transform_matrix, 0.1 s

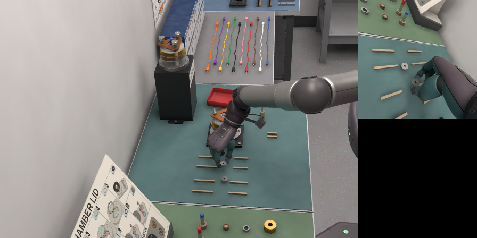R 549 129 35, 0 0 -100, 62 79 0, 6, tips 15 32 124, 15 62 125, 7 44 65, -10 41 57, -21 40 52. Base. Camera 308 1378 1180, 23 -77 -60, -97 -23 -8
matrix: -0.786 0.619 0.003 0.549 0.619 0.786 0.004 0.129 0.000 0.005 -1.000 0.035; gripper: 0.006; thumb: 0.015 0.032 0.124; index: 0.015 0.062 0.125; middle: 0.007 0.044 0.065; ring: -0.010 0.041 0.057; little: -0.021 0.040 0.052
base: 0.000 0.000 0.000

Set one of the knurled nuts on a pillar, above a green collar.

matrix: -0.786 0.619 0.001 0.549 0.619 0.786 0.004 0.122 0.001 0.004 -1.000 0.067; gripper: 0.000; thumb: 0.016 0.043 0.121; index: 0.017 0.052 0.122; middle: 0.006 0.044 0.063; ring: -0.010 0.042 0.056
